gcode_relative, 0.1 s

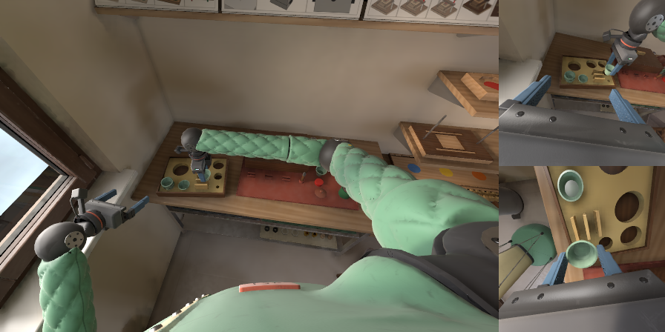R 678 63 144, -1 0 -100, 97 -24 -1, 55. L 532 297 286, 78 -37 -50, -43 -90 0, 110. Base. Head -13 52. Camera 133 -15 866, 59 -14 -79, -22 -97 0

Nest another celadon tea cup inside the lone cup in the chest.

T1 G91 G1 X5.6 Y19.2 Z-0.6 A0.0 B0.0 C0.0 S51.4
